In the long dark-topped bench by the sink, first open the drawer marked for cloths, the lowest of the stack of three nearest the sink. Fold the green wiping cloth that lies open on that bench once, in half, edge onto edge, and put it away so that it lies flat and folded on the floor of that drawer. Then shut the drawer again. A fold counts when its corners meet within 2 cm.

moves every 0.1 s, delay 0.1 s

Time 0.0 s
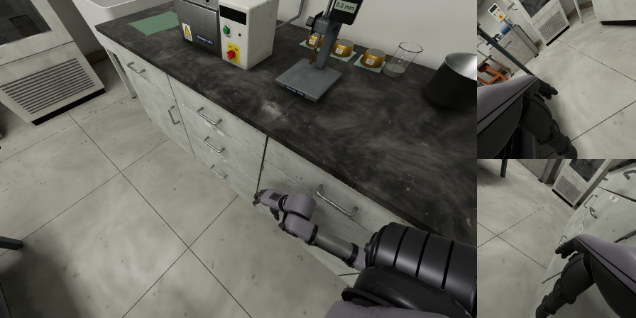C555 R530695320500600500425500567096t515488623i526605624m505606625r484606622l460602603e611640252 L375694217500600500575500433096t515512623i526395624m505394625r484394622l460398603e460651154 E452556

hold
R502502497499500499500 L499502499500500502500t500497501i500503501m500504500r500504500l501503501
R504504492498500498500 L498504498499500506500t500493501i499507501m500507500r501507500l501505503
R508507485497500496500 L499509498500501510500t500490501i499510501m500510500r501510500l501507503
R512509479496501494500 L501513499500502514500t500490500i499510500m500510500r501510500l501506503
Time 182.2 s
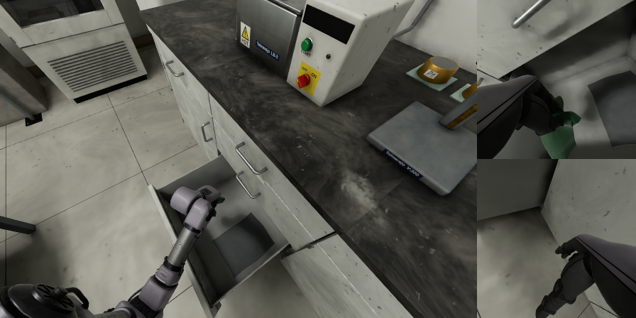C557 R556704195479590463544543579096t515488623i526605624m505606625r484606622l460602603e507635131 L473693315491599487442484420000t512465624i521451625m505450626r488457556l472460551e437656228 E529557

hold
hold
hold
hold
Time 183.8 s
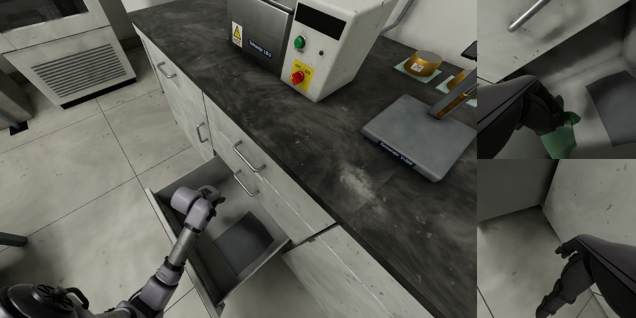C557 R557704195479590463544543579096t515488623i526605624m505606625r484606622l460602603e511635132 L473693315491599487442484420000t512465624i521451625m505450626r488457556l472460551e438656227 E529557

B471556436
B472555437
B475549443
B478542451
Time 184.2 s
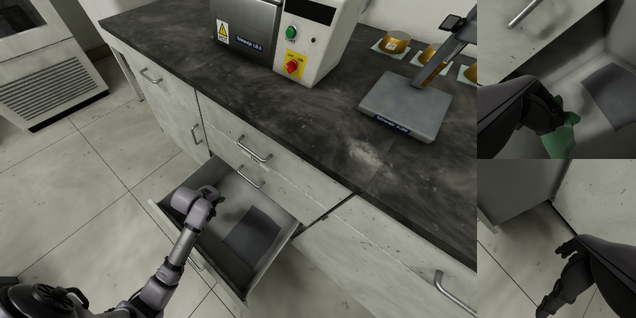C557 R556704194479590463544543579096t515488623i526605624m505606625r484606622l460602603e513635132 L472693315490599487442484420000t512465624i521451625m505450626r488457556l472460551e440656228 E529557

B483531463
B490518478
hold
hold
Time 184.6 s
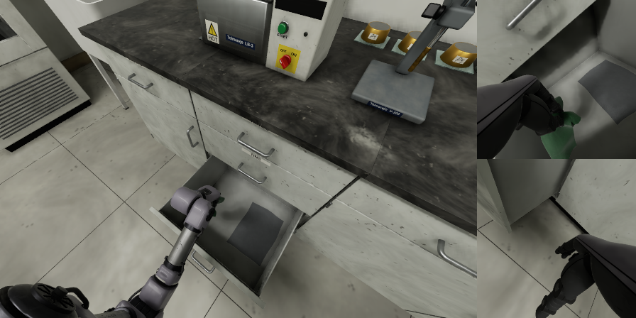C557 R555704195479590463544543579096t515488623i526605624m505606625r484606622l460602603e509635131 L472693315490599487442484420000t512465624i521450625m505450626r488457556l472460551e438656228 E529557

hold
hold
hold
hold
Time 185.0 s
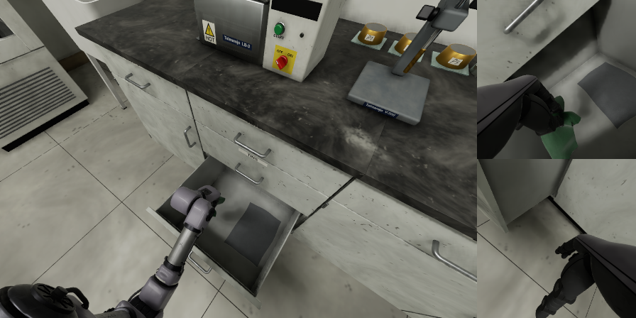C557 R556704195479590463544543579096t515488623i526605624m505606625r484606622l460602603e507635131 L473693315491599487442485420000t512465624i521450625m505450626r488457556l472460551e436656228 E529557

hold
hold
hold
hold
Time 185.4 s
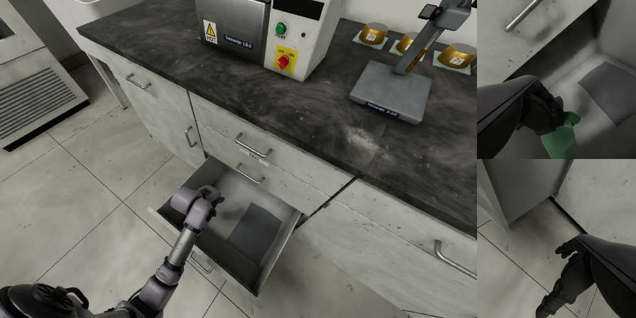C557 R556704195479590463544543579096t515488623i526605624m505606625r484606622l460602603e507635131 L473693315491599487442484420000t512465624i521450625m505450626r488457556l472460551e437656228 E529557

R499499500 L499499500
R499497500e500496500 L499496500e500496500
R500493500e500492500 L500493500e500492500
R501489500e500489500 L501490500e500489500
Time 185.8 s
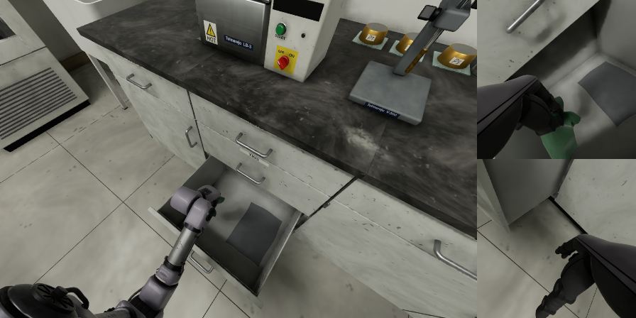C557 R556704195479590463544543579096t515488623i526605624m505606625r484606622l460602603e508635131 L473693315491599487442484420000t512465624i521450625m505450626r488457556l472460551e437657228 E529557

R500486500e500486500 L500487500e500486500
R500483500e500482500 L500482500e500482500
R499480500e500479500 L499479500e500479500
R500478500e500479500 L500478500e500479500
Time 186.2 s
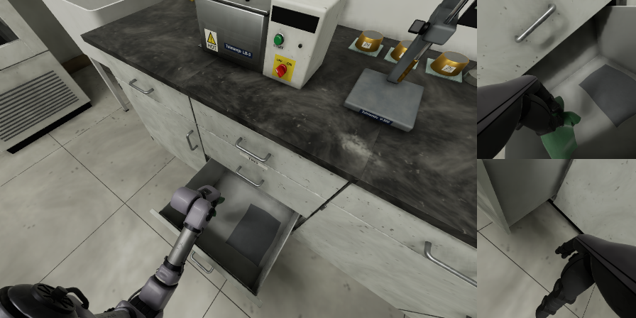C557 R556704195479590463544543579096t515488623i526605624m505606625r484606622l460602603e507636131 L473693315491599487442484420000t512465624i521450625m505450626r488457556l472460551e437657228 E529557

R500474500e500478500 L500475500e501479501
R500474500e500478499 L501474500e501479501
R500477500e500479500 L500476500e501479501
R500479500e500479500 L500478500e500479500
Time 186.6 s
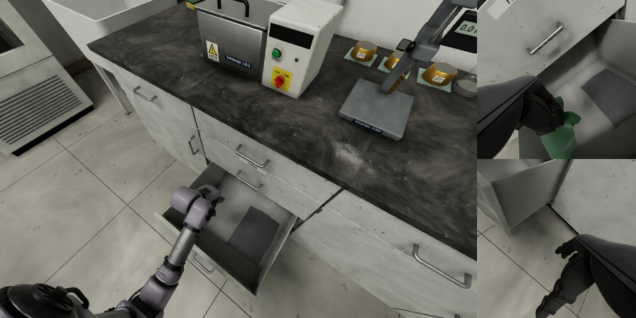C557 R556702195479590463544543579096t515488623i526605624m505606625r484606622l460602603e507636131 L473692315491599487442484420000t512465624i521450625m505450626r488457556l472460551e437657228 E529557

R500480500e500479500 L500480500e500479500
R500479500e500479500 L500479500e500479500
R500479500e500479500 L500479500e500479500
R500480500e500479500 L500480500e499479500
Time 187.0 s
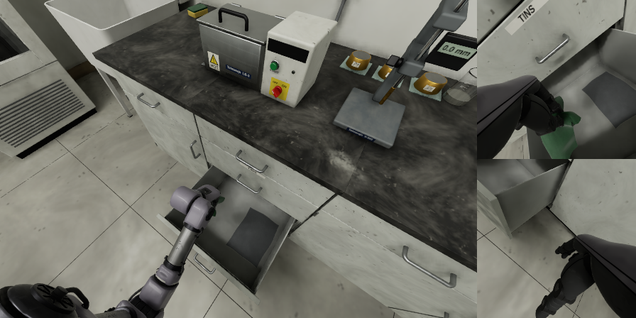C557 R556702195479590463544543579096t515488623i526605624m505606625r484606622l460602603e507636131 L473691315491599487442484420000t512465624i521450625m505450626r488457556l472460551e437657228 E529557

R500479500e500479500 L500479500e500479500
R500480500e500479500 L500480500e500479500
R500479500e500479500 L500479500e500479500
R500478500e500478500 L500478500e500478500
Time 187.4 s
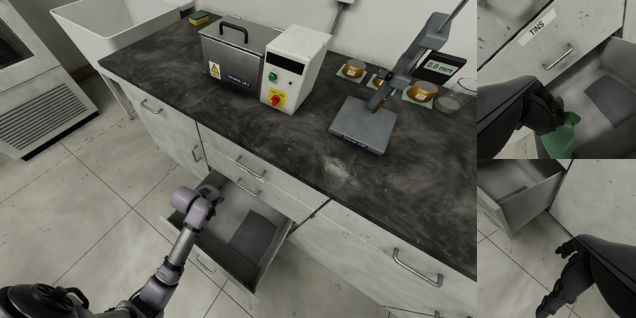C557 R556702195479590463544543579096t515488623i526605624m505606625r484606622l460602603e507636131 L473692315491599487442484420000t512465624i521450625m505450626r488457556l472460551e437657228 E529557

R500478500e500478500 L500477500e500478500
R500478500e500478500 L500478500e500478500
R500479500e500479500 L500479500e500478500
R500480500e500479500 L500480500e500479500
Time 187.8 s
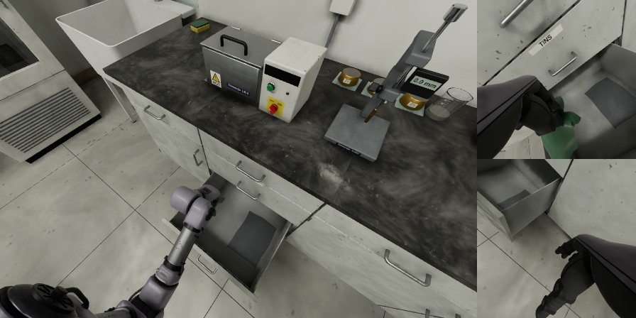C557 R556702195479590463544543579096t515488623i526605624m505606625r484606622l460602603e507636131 L473692315491599487442484420000t512465624i521450625m505450626r488457556l472460551e437657228 E529557

R500478500e500479500 L500478500e500479500
R500478500e500479500 L500478500e500479500
R500479500e500479500 L500479500e500479500
R500480500e500479500 L500479500e500478500
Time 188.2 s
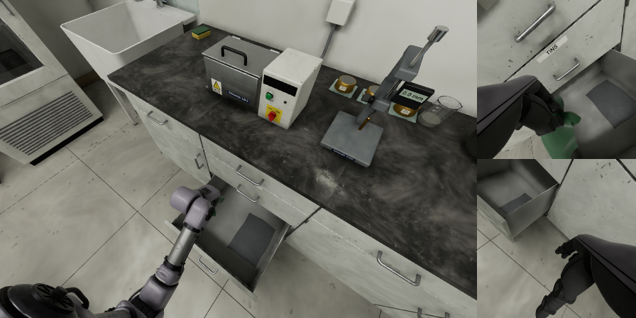C557 R556702195479590463544543579096t515488623i526605624m505606625r484606622l460602603e507636131 L473691315491599487442484420000t512465624i521450625m505450626r488457556l472460551e437657228 E529557

R500480500e500479500 L500480500e499479500
R500478500e500479500 L500479500e500479500
R500478500e500479500 L500479500e500479500
R500480500e500479500 L500480500e500479500
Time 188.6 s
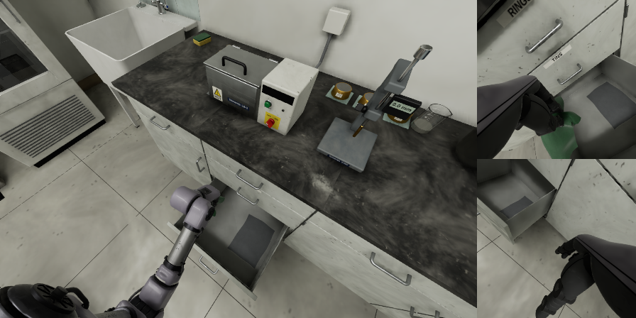C557 R556702195479590463544543579096t515488623i526605624m505606625r484606622l460602603e507636131 L473691315491599487442484420000t512465624i521451625m505450626r488457556l472460551e437657228 E529557

R500480500e500479500 L500479500e500479500
R500478500e500479500 L500478500e500479500
R500480500e500480500 L500480500e500479500
R500480500e500479500 L500480500e500479500
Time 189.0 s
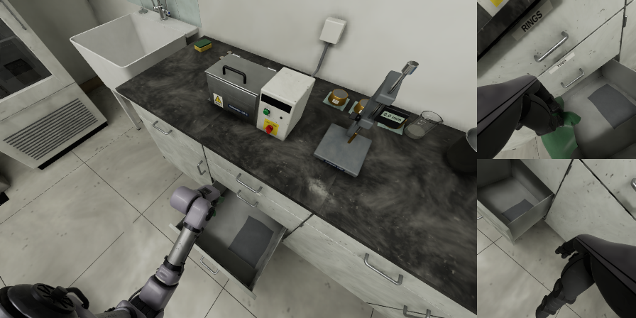C557 R556702195479590463544543579096t515488623i526605624m505606625r484606622l460602603e507636131 L473691315491599487442484420000t512465624i521451625m505450626r488457556l472460551e437657228 E529557

R500478500e500478500 L500478500e500478500
R500478500e500478500 L500478500e500478500
R500479500e500478500 L500478500e500478500
R500478500e500479500 L500478500e500479500
